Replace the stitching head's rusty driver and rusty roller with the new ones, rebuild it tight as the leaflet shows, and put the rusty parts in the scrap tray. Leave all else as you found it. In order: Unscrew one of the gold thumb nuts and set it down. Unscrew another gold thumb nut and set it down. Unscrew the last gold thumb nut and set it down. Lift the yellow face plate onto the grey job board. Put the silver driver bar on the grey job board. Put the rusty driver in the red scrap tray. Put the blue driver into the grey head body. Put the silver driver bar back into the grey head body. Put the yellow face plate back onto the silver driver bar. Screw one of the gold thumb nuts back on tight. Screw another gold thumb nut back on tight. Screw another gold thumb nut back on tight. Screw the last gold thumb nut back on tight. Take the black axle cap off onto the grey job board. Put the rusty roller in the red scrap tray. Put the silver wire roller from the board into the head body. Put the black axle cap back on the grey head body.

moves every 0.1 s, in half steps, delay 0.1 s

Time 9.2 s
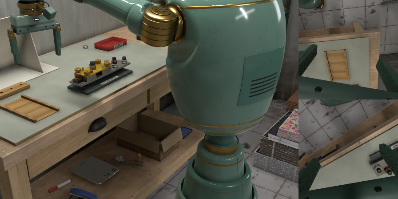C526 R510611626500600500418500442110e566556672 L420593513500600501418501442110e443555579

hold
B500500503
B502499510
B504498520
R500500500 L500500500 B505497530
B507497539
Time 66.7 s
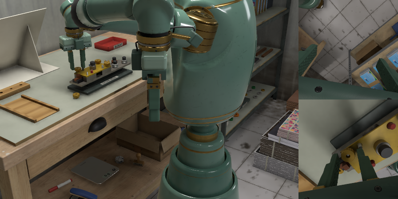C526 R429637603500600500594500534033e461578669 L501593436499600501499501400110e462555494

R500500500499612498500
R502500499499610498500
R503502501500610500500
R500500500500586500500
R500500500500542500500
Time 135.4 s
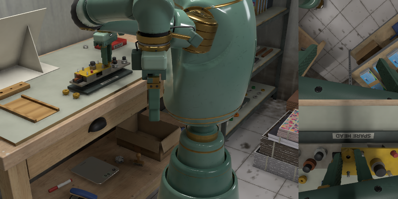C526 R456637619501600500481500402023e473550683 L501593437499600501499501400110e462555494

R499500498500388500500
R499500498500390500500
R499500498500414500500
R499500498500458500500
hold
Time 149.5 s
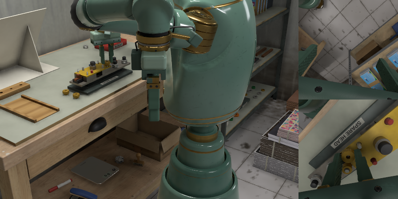C526 R456637619500600500421500439024e473554684 L501593437499600501499501400110e462555494

R502498499500390500500
R502498499500390500500
R502498499500390500500
R502498499500388500500
R502498499500390500500e502482490
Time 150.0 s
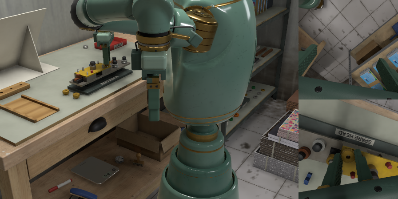C526 R456637619500600500512500401024e473550683 L501593437499600501499501400110e462555494

R502498499500388500500
R502498499500414500500
R502498499500458500500
hold
hold
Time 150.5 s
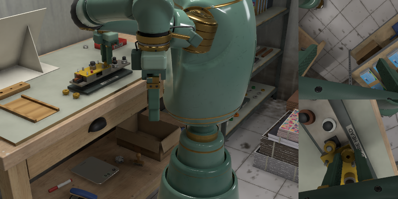C526 R456637619500600500566500425024e474548681 L501593437499600501499501400110e462555494

R502498499500500500515
R502498499500500500509
hold
R500500500
R500500500500508500500
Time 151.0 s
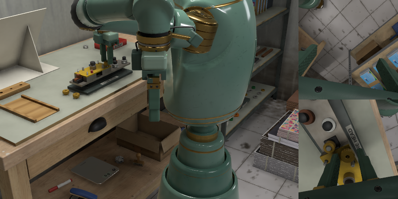C526 R456636619500600500566500425033e474548681 L501593436499600501499501400110e462555494

R500500500500544500500
R500500500500582500500
R501500502500600500500
R500498500500604500500
R502500499500602500500
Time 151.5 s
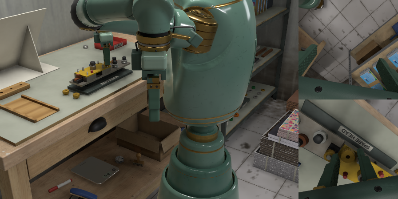C526 R456637619501600500502500400033e473550682 L501593437499600501499501400110e462555494

R502500499501604502500
R501500502501604502500e501506506
R501498502498604501500
R500498500498604501500
R502500499500604500500
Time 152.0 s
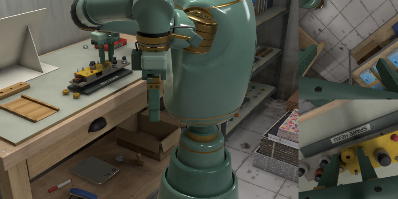C526 R456637619500600500418500442033e473553684 L501593437499600501499501400110e462555494

R500500500500604500500
R500500500500604500500
R500498500498604501500
R503500501500604500500
R503500501500602500500e499510503
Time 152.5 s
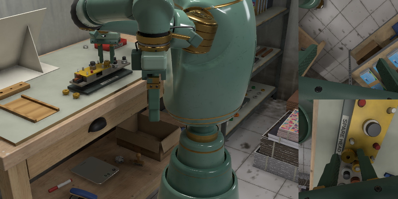C526 R456637619501600500407500536033e473558686 L501593437499600501499501400110e462555494

R500500500501596502500
R500498500501562502500
R502500499500522500500
hold
R500500500500500500480
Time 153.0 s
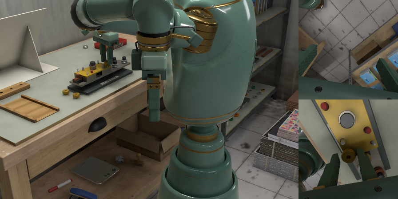C526 R456637619500600500433500574033e473560686 L501593437499600501499501400110e462555494

R501498502
hold
hold
R503498501500492500500
R503498501500456500500
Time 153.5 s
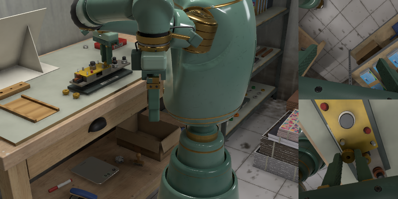C526 R456637619500600500431500573024e473559686 L501593436499600501499501400110e462555494

R502498499500416500500
R502498499500398500500
R503498501500396500500
R503498501500396500500
R501498502500396500500
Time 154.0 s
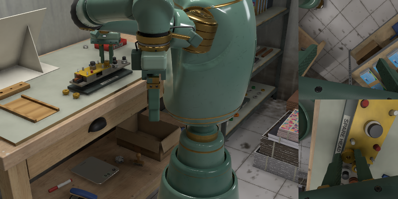C526 R456637619500600500400500493024e473556685 L501593436499600501499501400110e462555494

R500498500500396500500e502476490
R500498500502396499500
R500498500502396499500
R500498500500394500500
R500498500500396500500
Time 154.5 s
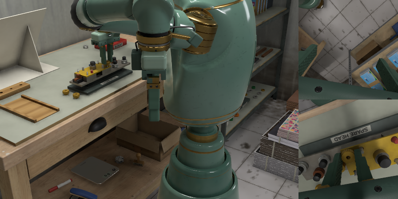C526 R456637619500600500450500413024e473552683 L501593437499600501499501400110e462555494

R500498500500396500500
R500500500500396500500
R500500500500398500500
R500498500501396502500
R500498500501402502500e501486493
